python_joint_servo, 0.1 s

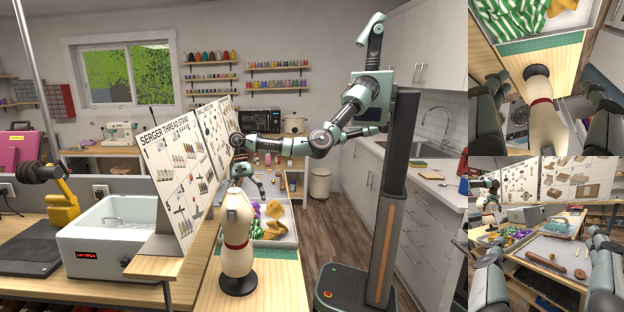R joints -33 32 109 137 -43 -25, 390 -189 261, 64 77 0, 77 -64 0, 126, tips 0 -75 146, 12 74 147, -12 74 147. L joints 26 47 64 20 -107 -12, 423 653 233, -28 27 -92, -95 -22 22, 115, tips 0 67 146, 12 -65 147, -12 -65 147. Torso joints 931. Base. Camera 14 1464 692, 47 -83 -29, -87 -48 -4
right.servo_j([-0.579, 0.567, 1.903, 2.392, -0.743, -0.439])
right.gripper.move(0.126)
right.move_thumb(0.000, -0.075, 0.146)
right.move_index(0.012, 0.074, 0.147)
right.move_middle(-0.012, 0.074, 0.147)
left.servo_j([0.447, 0.812, 1.123, 0.353, -1.861, -0.206])
left.gripper.move(0.115)
left.move_thumb(0.000, 0.067, 0.146)
left.move_index(0.012, -0.065, 0.147)
left.move_middle(-0.012, -0.065, 0.147)
torso.move(0.931)
base.move(0.000, 0.000, 0.000)

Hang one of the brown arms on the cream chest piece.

right.servo_j([-0.579, 0.567, 1.903, 2.393, -0.743, -0.441])
left.servo_j([0.404, 0.737, 1.156, 0.342, -1.826, -0.172])
left.gripper.move(0.116)
left.move_index(0.012, -0.066, 0.147)
